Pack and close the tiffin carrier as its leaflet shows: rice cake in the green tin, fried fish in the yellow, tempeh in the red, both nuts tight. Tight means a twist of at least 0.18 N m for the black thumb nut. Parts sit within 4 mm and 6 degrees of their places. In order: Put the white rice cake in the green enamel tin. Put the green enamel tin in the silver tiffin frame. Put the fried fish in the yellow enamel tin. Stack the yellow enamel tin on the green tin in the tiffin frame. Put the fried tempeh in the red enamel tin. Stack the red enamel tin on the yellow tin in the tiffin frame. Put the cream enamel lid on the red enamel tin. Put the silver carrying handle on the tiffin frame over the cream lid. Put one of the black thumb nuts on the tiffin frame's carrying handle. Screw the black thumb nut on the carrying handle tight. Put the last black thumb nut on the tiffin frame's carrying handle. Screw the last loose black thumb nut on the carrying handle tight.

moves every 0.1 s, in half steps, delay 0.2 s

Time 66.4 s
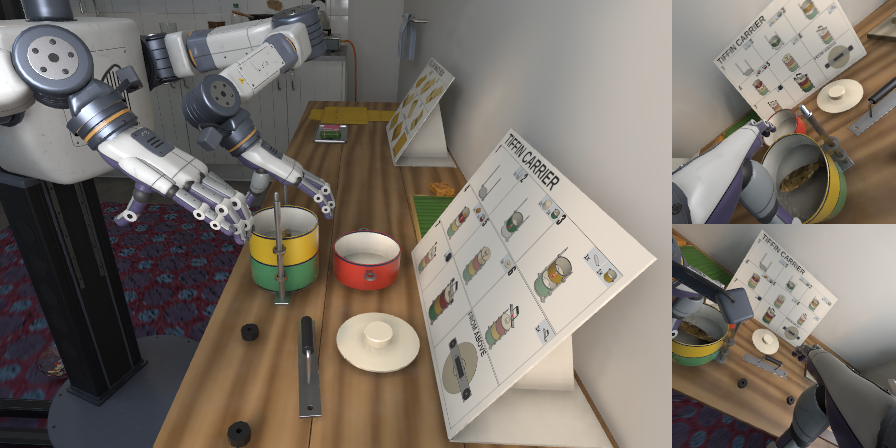C528 R450572371500600500599500487096t515465608i521627609m504629610r487629606l469624585e355535329 L474591420499600500400499500096t515534608i521372609m504371610r487371606l470376585e479525496

Re500506500 L528386531497496500500e494446554
L543404550e495458572
L560424567499496501500e498474589
L574448581e501490600
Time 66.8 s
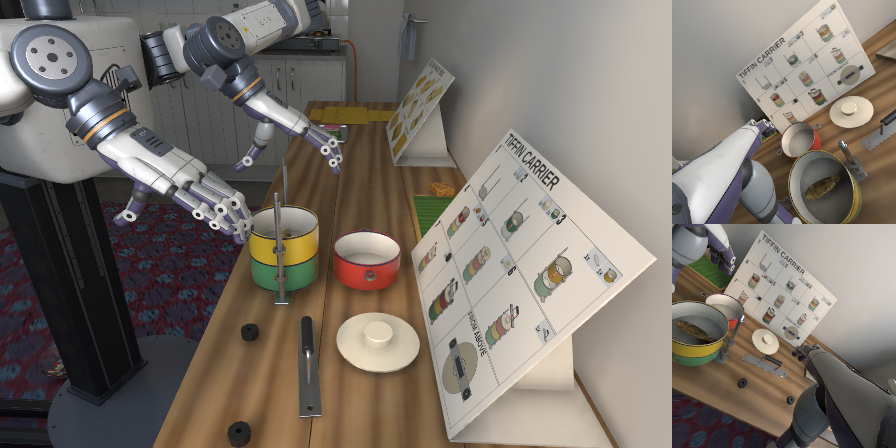C528 R450572371500600500599500487096t515465608i521627609m504629610r487629606l469624585e355535329 L477573423500600498400500499096t515534608i521372609m504371610r487371606l470376585e477514502

L583472587499496501500e502504602
L586492587e499514599
L586506584497498500500e496522593
L584516585497496500500
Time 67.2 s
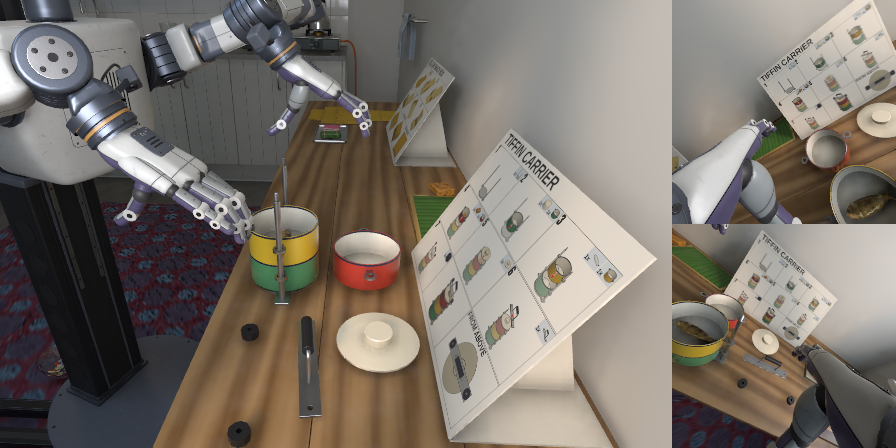C528 R450572371500600500599500487096t515465608i521627609m504629610r487629606l469624585e356536329 L492562439499600497400499496096t515534608i521372609m504371610r487371606l470376585e477511520

L583522587
L581528588499496499500
L583532587499496499500e484532575
L583536587497496500500e483530568
